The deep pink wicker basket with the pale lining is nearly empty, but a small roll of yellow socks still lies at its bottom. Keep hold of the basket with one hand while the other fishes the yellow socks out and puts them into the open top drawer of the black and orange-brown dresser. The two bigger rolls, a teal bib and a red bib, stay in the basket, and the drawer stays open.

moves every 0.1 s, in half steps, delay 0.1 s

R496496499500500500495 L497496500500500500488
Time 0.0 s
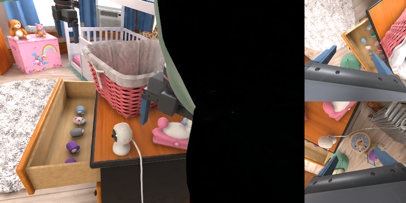C534 R516567316500600500585500447110e490489193 L409565452500600500584500447110e285538444

R491490508500494500500 L504488495498496499500e520490498
R479482524500486497491 L515476492497490497477e523468498
R465470544500478494500 L530462486494482495500e534462497
R452460559501468493495 L544452480490476494488e551476493
R446458570502462494500 L556452474488472492500e564486489
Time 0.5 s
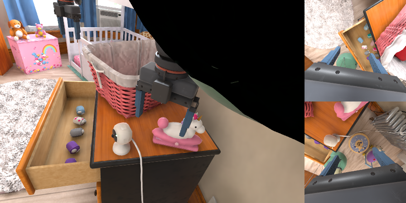C534 R512563322502600500590498457096e490484198 L414560450502600497589497455077e287532444

R445462574502462494496 L563454472488470492489
R445468574500464494500 L566462472488470492500
R443468575500462494500 L571466469488470492500
R444472575502462494500 L571474469489470491500
R442476577502462494500 L574480469489470491500
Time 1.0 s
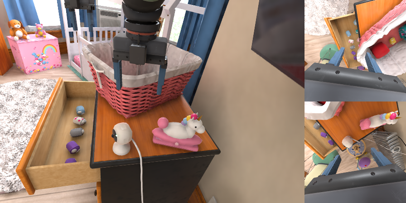C534 R496554345508600502600492496092e488466220 L435550442512598486598486485064e306530440

R442482577502464494500 L573486470488472492500e568500479
R442488577502464494500e496476594 L573492470490472494500e566504478
R444494575502464494500 L570496470491472492500e565512476
R442500577501462493500 L573500470489472491500e563518475
R441498581501462493500 L578494470489470491500e566508472
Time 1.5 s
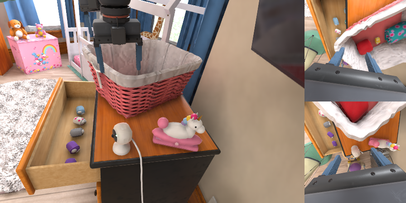C534 R481553366513599506595486529092e486458242 L455548434522596481597480513064e321530435

R440504580502462494500e499496599 L576500470489470491500
R441510576502464494500e514530588 L573506470489470491500
R445512574502464494500e511534588 L570506473488472492500
R453512565501468496500e501520582 L560506475491476495500
R461508548501476496500 L542506481494482495500
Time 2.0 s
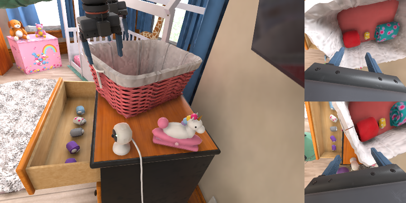C534 R466556386515598511579481559092e485459263 L475550427533592478589477540064e334532429

R475502526501486498500 L520502488497490495500
R488498511 L505498494500496497500
hold
hold
hold
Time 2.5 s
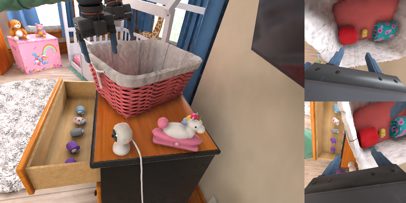C534 R464556390515598513575481564092e484459267 L478551426536591479586476545064e336533428

hold
R496496499 L496496499
R494494498 L493494499
R494492498 L493492499
hold
hold
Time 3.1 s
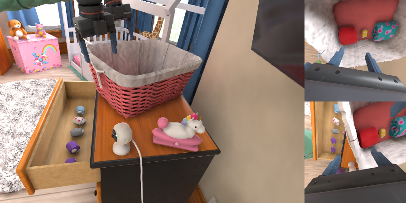C534 R463556390515598513575481563092e484459266 L478551426536591479586476545064e336533428

hold
R503518500501498498500
R508540499
R513558500500498500500
R513564506500498500500
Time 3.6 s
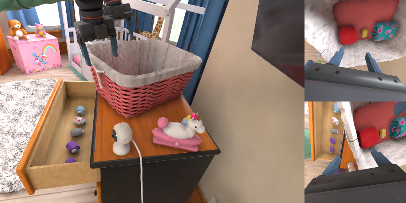C534 R464561390515598513574480564092e485460267 L478551426536591479586476545064e336533428

R508556506
R503538505
R500518500
hold
R497496497 L497496497
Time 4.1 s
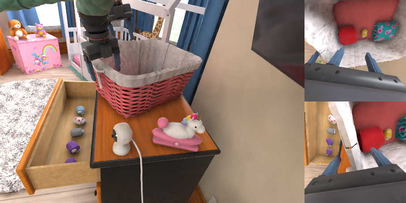C534 R467574391515598513574480565092e487465272 L478551426536591479586476545064e336533428

R496496499500500500460
R497498500500500500460
R497498500500500500460
R498496499500500500460
R498496499498500499460
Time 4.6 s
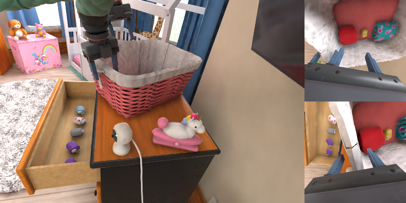C534 R467574391515598513574480565052e487465272 L478551426536591479586476545064e336533428

R498496499498500499460
R496496499500500500460
R496496499500500500490
R498496499501502498490
R498496499501502498490
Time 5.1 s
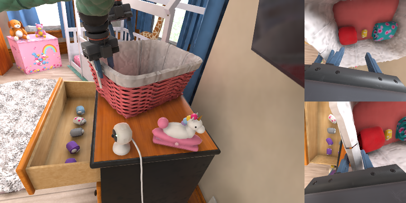C534 R467574391515598512573481565035e487465272 L478551426536591479586476545064e336533428

R498496499501502498490
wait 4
R488496490
R476496479
R463496466 L496496499
R458496459e506506490
R457496458e508506488
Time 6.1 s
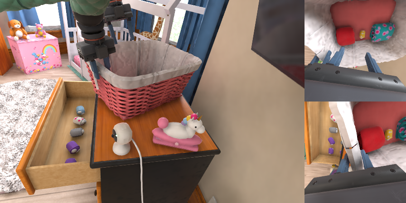C534 R462574386515598512574481564035e487464269 L478551426536591479586476545064e336533428

R460496463
R466496469
R474496478
R485496487
hold
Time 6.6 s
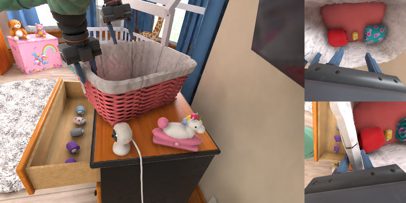C534 R454574378515598512574481565035e487462265 L478551426536591479586476545064e336533428

hold
hold
Le507490495
Re501504514 Le501460498
Le498438499
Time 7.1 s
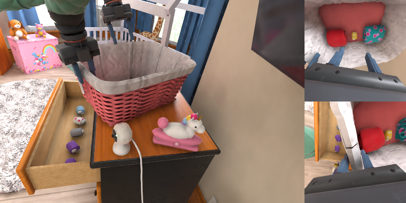C534 R454574378515598512574481565035e487462265 L478551426536591479586476545064e335532428

Le498432496
Le504436493
Le505438488
Le510436485
Le510442482
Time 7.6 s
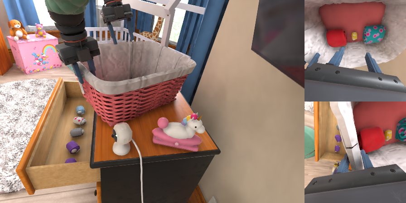C534 R454574378515598512574481565035e487462265 L478551426536591479586476545064e331508428

L497496497e515442479
Le519442474
Le521448473
Le522452471
Le524452468
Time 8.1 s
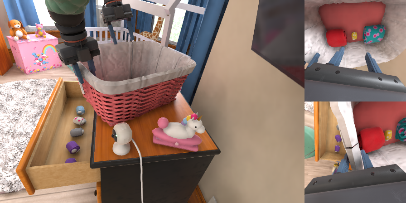C534 R454574378515598512574481565035e487462265 L478551426536591479586476545064e331489423

Le527462468
hold
hold
hold
L504512495499496504500e535520490
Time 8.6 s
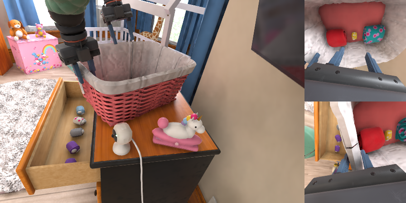C534 R454574378515598512573481565035e487462265 L478551426536591479586476545064e333482419

L515530489498492509500e552528482
L530550481498488512500e572538472
L537564479500484516500
L545572472499482520500e596576461
L543578474499482520500e595592463
